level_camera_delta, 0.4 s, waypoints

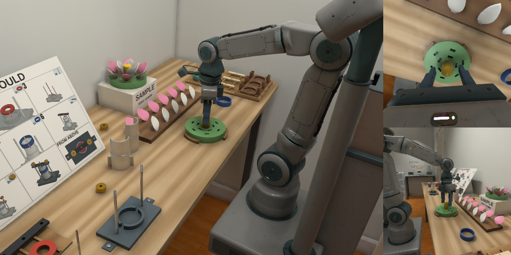R 85 585 1028, -1 100 0, 4 0 100, 57. Camera 649, 3 52 85, 100 -6 0

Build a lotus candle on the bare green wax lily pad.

R450466508501514502500
